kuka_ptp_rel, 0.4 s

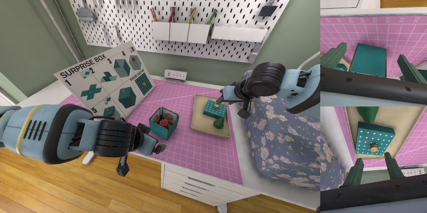R joints 130 63 -96 113 65 -71 61, 593 -329 112, 50 -5 -87, 10 100 0, 46. L joints 124 29 -99 127 51 -69 68, 466 11 64, 42 -33 -84, 62 78 0, 110. Torso joints 254. Base. Camera 240 -7 466, 70 -6 -71, -9 -100 0

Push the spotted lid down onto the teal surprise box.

R: PTP_REL {A1 -4.22, A2 -2.79, A3 -0.73, A4 -5.89, A5 -2.74, A6 4.52, A7 -1.03}
